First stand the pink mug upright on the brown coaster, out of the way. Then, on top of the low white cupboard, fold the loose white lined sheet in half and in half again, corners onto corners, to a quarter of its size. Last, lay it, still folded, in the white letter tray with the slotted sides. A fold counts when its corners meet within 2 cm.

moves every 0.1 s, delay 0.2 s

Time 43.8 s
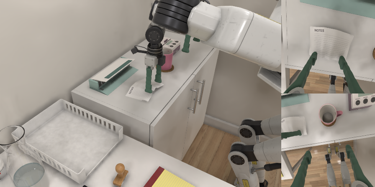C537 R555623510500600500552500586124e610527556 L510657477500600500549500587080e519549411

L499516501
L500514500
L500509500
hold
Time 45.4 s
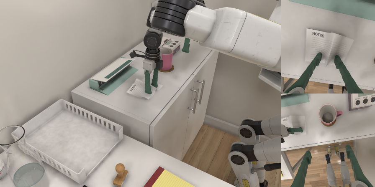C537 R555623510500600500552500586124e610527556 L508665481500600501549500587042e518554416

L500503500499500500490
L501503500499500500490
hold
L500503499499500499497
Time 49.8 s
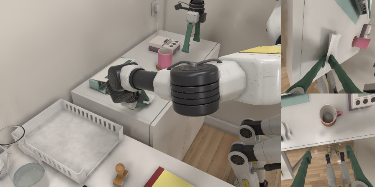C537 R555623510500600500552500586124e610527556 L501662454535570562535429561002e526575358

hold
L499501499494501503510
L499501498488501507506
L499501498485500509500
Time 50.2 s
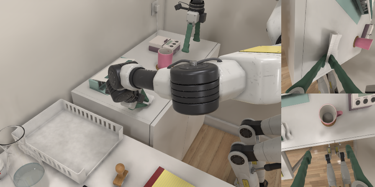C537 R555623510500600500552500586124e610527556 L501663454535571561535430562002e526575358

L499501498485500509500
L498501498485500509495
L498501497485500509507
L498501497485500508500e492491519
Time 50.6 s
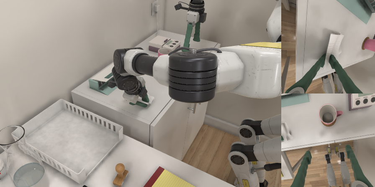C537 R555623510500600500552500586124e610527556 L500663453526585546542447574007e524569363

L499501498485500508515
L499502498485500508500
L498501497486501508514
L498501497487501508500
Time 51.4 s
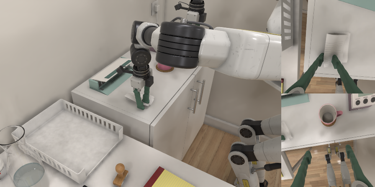C537 R555623510500600500552500586124e610527556 L499664450504600506550493586031e519560382

L500502499497500501500
hold
hold
L500502500497500501508
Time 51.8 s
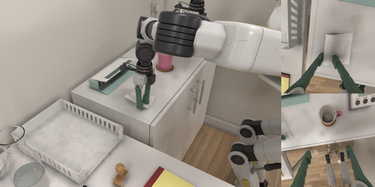C537 R555623510500600500552500586124e610527556 L498664450498600496550505587031e518557390

L500502502495500503517
L501502504494500503500
L501502504494500503520
L502502505494500503500
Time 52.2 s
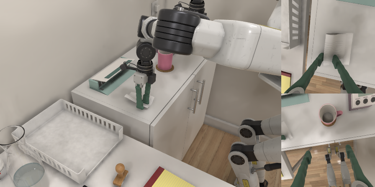C537 R555623510500600500552500586124e610527556 L498664450496600492550509586034e518557393

L502502505493500504504e501493528
L503502507493500504500e502492531
L503502508493500504504e504491535
L503502508492500504500e505491536
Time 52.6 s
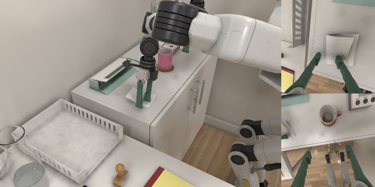C537 R555623510500600500552500586124e610527556 L498663452490598484549519585055e517554402

L503502507493500504500e505495533
L502503505495500502500e503498521
Le501501510
hold
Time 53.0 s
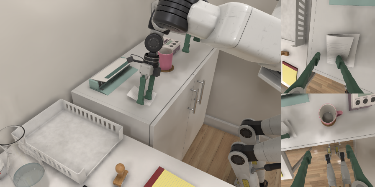C537 R555623510500600500552500586124e610527556 L500662455485595474547530583058e519550415

hold
L500503500503499498495
L499500499507499496490
L498497497508500495500
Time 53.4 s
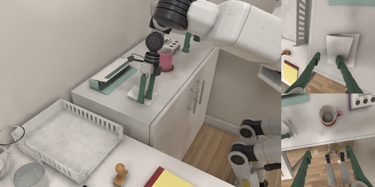C537 R555623510500600500552500586124e610527556 L500662456484595473547532582058e520550417

L498494496508500495486
L498493496508500495500
L497492495508500495494
L496492493506500497500
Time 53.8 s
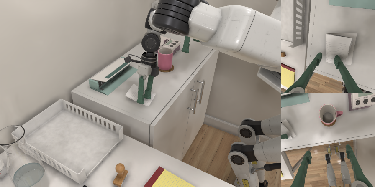C537 R555623510500600500552500586124e610527556 L499660454491598484549518586043e519550403

L495493490503500498495
L495493490502500498500
L494492491503499498497e503497484
L495489491504499497500e504496481
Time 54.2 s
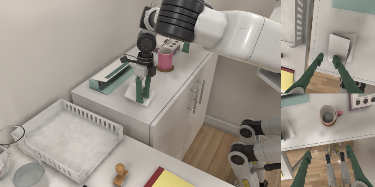C537 R555623510500600500552500586124e610527556 L498657452495600492549510586032e519550395

L495486491505500497503e505496479
L497482495504500498500e505495483
L498479499502500499510e505491491
L500479502501500499500e505489498
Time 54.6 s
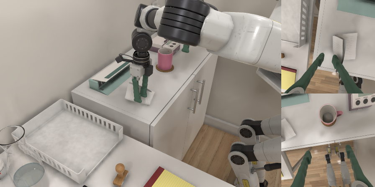C537 R555623510500600500552500586124e610527556 L495652448499600497549503587030e521548387

L500481504500499500525
L499488506500497500500
L497495508500496500540
L497500508499495499528
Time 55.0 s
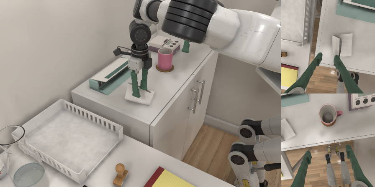C537 R555623510500600500552500586124e610527556 L495644448500600500549500587048e523544385

L497501509500495500538
L497502510500495500500
L497501509500495500500
hold
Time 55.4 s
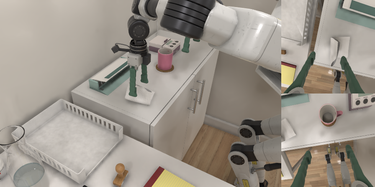C537 R555623510500600500552500586124e610527556 L494643452500600500542500591098e523544389

L499501501
hold
L500500500
hold
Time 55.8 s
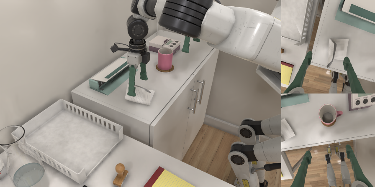C537 R555623510500600500552500586124e610527556 L493643454501600500538500592113e522544391

hold
hold
L500511501500497500479
L501522501500495501460
L501526502500495501460
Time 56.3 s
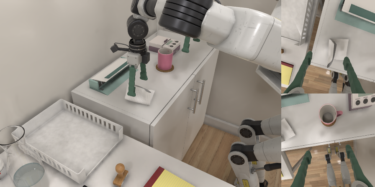C537 R555623510500600500552500586124e610527556 L493643454500600500538500593113e522544391

L501525502500495500460
L501524502500496500463
L501522502499497501462
L501520502498498501500e497505508
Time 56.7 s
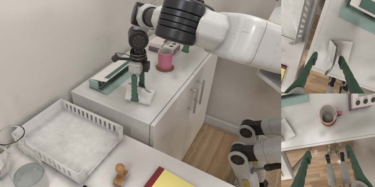C537 R555623510500600500552500586124e610527556 L493654455500600499530501595070e520550393

L500518502498499501487
L500513502497500502500
L500508500496500502500
L498504497496501501500
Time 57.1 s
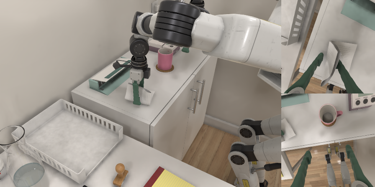C537 R555623510500600500552500586124e610527556 L493663456499600496528504596035e518554396

L495503492497503501500
L492502486498505501500
L489502480499507500497
L487502478500508500500
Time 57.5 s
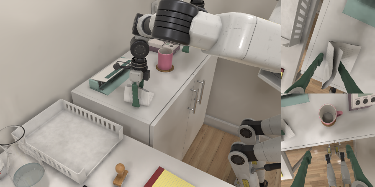C537 R555623510500600500552500586124e610527556 L492664454497600492531509595035e518554400

L487502477500508500500
L488501477499507500500e500508481
L487501477499507500500
L487501478499508500500
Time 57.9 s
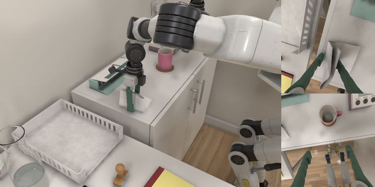C537 R555623510500600500552500586124e610527556 L487664444496600492541509591032e518554393

L488501479499507501500
L493501487499504501500
L497501495
hold
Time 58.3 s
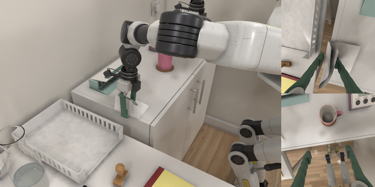C537 R555623510500600500552500586124e610527556 L482664436495600492550510586032e519557386

L500501500500500500500
hold
hold
L500503500506501496500
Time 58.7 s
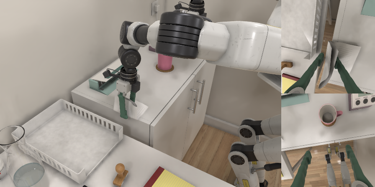C537 R555623510500600500552500586124e610527556 L482664435495599492550510586032e519557385

L500505501513501492500e503518470
L500506500516500490500e504522467
L500505500516500490497
L500504501512500493500
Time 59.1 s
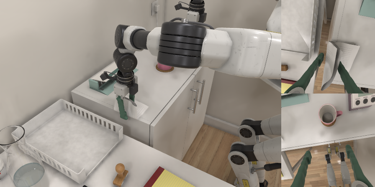C537 R555623510500600500552500586124e610527556 L482665436502600504551496586032e520560379

L501503502507500496492
L502502502500500500500
L501501502495500503496
L501500502490500506500
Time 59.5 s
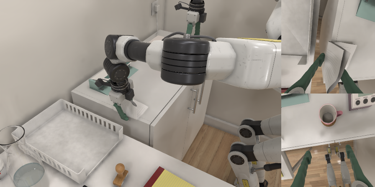C537 R555623510500600500552500586124e610527556 L482666436510598518550479584025e521565371

L501500501487500507495
L501500501486500508500
L501499501485500509493
L502499501484500510500
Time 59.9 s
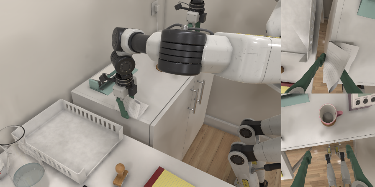C537 R555623510500600500552500586124e610527556 L483665437501600501551499586019e519561379

L501499502483500511495
L501499503483500510500e496489548
L501500503483500510496e500484555
L501501502484500510500e503487557
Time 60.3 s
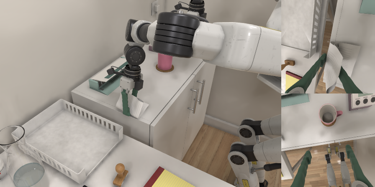C537 R555623510500600500552500586124e610527556 L483664437488597480550523584011e518558391

L502502501484500510500e506492559
L501503501483500510500e509495561
L501503501484500509500e512498560
L500503500490500506500
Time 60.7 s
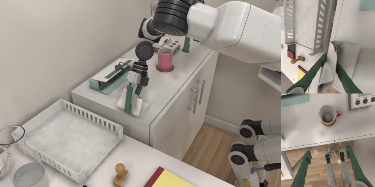C537 R555623510500600500552500586124e610527556 L484664438474587458544549575008e518552414

hold
hold
hold
hold
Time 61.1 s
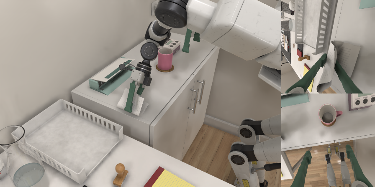C537 R555623510500600500552500586124e610527556 L484663438468579448540561568008e522552430

L499503498506500496505
L498503496512500492509
L498502494515500490500
L499501496515500490512
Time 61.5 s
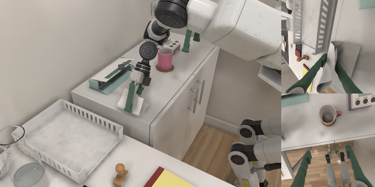C537 R555623510500600500552500586124e610527556 L483664438471583453542555572009e521551427

L498503497515500491500
L498504498516500490508e496511447
L498504497516500490500e497517446
L498504496516500490505e499521450
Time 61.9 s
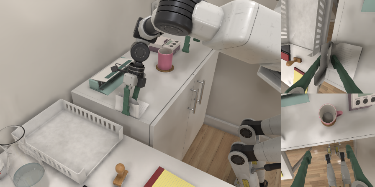C537 R555623510500600500552500586124e610527556 L483664437483595472548532581025e519549406

L498504497515500491500e501520458
L499505499514500492505e503517462
L499505499514500492500e504516467
L499505499513500492500e503519472
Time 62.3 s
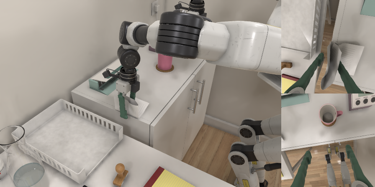C537 R555623510500600500552500586124e610527556 L482664435497600495551506586035e519556385

L499504499508500495500e502512483
L499502499503500498500
hold
hold
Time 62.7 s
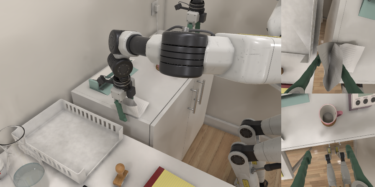C537 R555623510500600500552500586124e610527556 L482666435506599510551488585038e520563375

hold
L500501500
hold
hold
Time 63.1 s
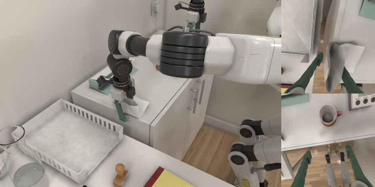C537 R555623510500600500552500586124e610527556 L482666435506599510551488585038e520563374

hold
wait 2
L500499500498500502506
L500495500495500503515
L500492500494500503500
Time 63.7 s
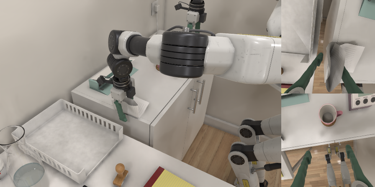C537 R555623510500600500552500586124e610527556 L482665435506599510551489585038e520563374

L500491501495500503529
L501489502496500503500
L501487503497500502519
L498488505
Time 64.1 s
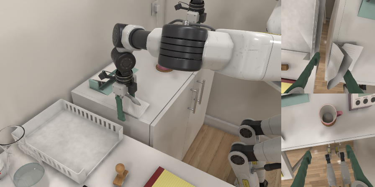C537 R555623510500600500552500586124e610527556 L482662435501600502551497586068e520560377

L494490507499500500508
L489493510
L486494511500500500505
L485495511
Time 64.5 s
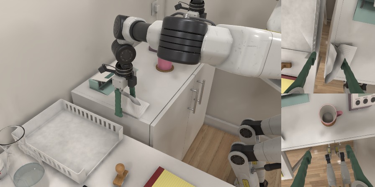C537 R555623510500600500552500586124e610527556 L480657438500600500551500586086e520557381

L486495510
L492498506
L497500502
hold
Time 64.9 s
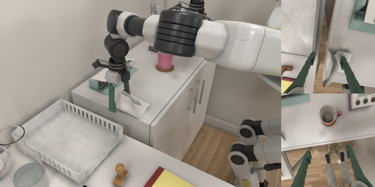C537 R555623510500600500552500586124e610527556 L474655442500600500551500586091e518556389

hold
L501506500499499501482
L501511501498498501468
L501514502498498501500
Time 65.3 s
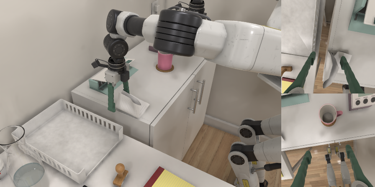C537 R555623510500600500552500586124e610527556 L474655442500600500551500586091e518556389

L501513502499498501471
L501511501498499501500
L500509501497500502493
L500508501496500503500
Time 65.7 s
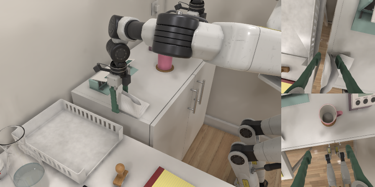C537 R555623510500600500552500586124e610527556 L474662443498600497548504587052e517559392

L500507500495500503493
L499504498
L498502495
L498502495
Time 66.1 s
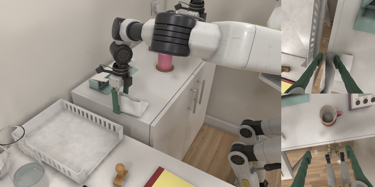C537 R555623510500600500552500586124e610527556 L474664443495599491548510587040e516560395

hold
hold
hold
hold
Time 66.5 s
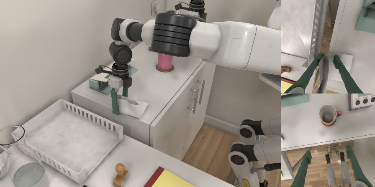C537 R555623510500600500552500586124e610527556 L474664442495599491548510587040e517560394

hold
hold
hold
L500504500506500497500e501502488
L500506500512500493497e502505478
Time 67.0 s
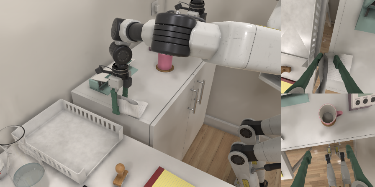C537 R555623510500600500552500586124e610527556 L474664442495599491548510587040e517560394

L500507500515500491500
L500507500515500491494
L500506500514500493500
L500505500511500494496
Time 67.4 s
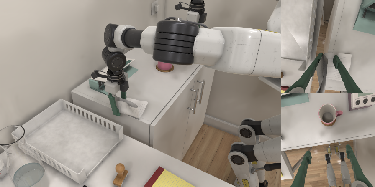C537 R555623510500600500552500586124e610527556 L474665442505600508548490587035e517562387

L501504501
L501504502
L501503501495500503497
L501501501490500506496
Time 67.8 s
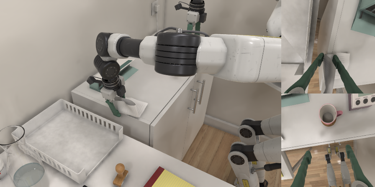C537 R555623510500600500552500586124e610527556 L474666443511597521547476585031e518566381

L501501501487500507500
L501502501486499508495
L501501501485500508500
L501502500485500508500
